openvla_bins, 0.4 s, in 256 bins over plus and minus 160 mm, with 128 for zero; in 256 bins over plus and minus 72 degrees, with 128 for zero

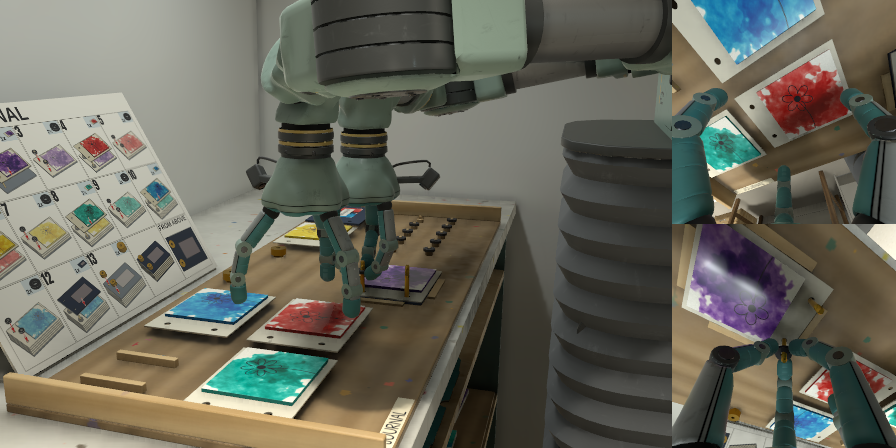R 36 57 956, 0 97 23, -32 22 -92, 14, tips 0 -16 146, 12 7 146, -13 8 146. L -34 71 811, -1 98 22, 31 -20 93, 131, tips 0 73 147, 64 -36 147, -63 -37 147. Base. Camera 325, 0 -97 -23

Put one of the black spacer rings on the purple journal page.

129 138 130 128 128 128 0 128 128 128 128 128 128 128 128 128 128 128 128 128 128 128 234 128 128 128 128 128 128 128 128 128 128 128 128
